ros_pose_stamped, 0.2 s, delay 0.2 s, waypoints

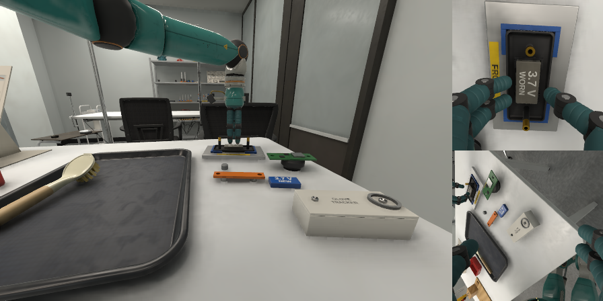R 436 -257 960, 23 60 -77, -27 -72 -64, 109, tips 0 -64 145, 12 63 146, -12 62 147. L 667 209 809, 0 0 -100, 94 33 0, 35, tips 0 27 145, 12 -25 147, -12 -25 147. Base. Head 22 17. Camera 178 35 922, 88 36 -29, 38 -92 0
right_pose: {position: {x: 0.4365, y: -0.2574, z: 0.9598}, orientation: {x: -0.924, y: 0.169, z: -0.061, w: 0.336}}
right_gripper: {position: 0.1095}
right_thumb: {thumb_x: 0.0000, thumb_y: -0.0641, thumb_z: 0.1452}
right_index: {index_x: 0.0115, index_y: 0.0627, index_z: 0.1464}
right_middle: {middle_x: -0.0115, middle_y: 0.0623, middle_z: 0.1469}
left_pose: {position: {x: 0.6668, y: 0.2093, z: 0.8092}, orientation: {x: 0.580, y: 0.815, z: 0.000, w: 0.000}}
left_gripper: {position: 0.0347}
left_thumb: {thumb_x: 0.0000, thumb_y: 0.0266, thumb_z: 0.1454}
left_index: {index_x: 0.0115, index_y: -0.0253, index_z: 0.1471}
left_middle: {middle_x: -0.0115, middle_y: -0.0252, middle_z: 0.1472}
base: {forward: 0.0000, left: 0.0000, turn_left: 0.000}
head: {pan: 0.390, tilt: 0.299}

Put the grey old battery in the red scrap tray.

right_pose: {position: {x: 0.4363, y: -0.2574, z: 0.9600}, orientation: {x: -0.924, y: 0.169, z: -0.061, w: 0.337}}
right_gripper: {position: 0.1096}
right_thumb: {thumb_x: 0.0000, thumb_y: -0.0638, thumb_z: 0.1453}
right_index: {index_x: 0.0115, index_y: 0.0626, index_z: 0.1468}
right_middle: {middle_x: -0.0115, middle_y: 0.0617, middle_z: 0.1468}
left_pose: {position: {x: 0.6667, y: 0.2098, z: 0.8041}, orientation: {x: 0.580, y: 0.815, z: 0.001, w: 0.001}}
left_gripper: {position: 0.0345}
left_thumb: {thumb_x: 0.0000, thumb_y: 0.0265, thumb_z: 0.1451}
left_index: {index_x: 0.0115, index_y: -0.0247, index_z: 0.1470}
left_middle: {middle_x: -0.0115, middle_y: -0.0246, middle_z: 0.1471}
head: {pan: 0.393, tilt: 0.297}
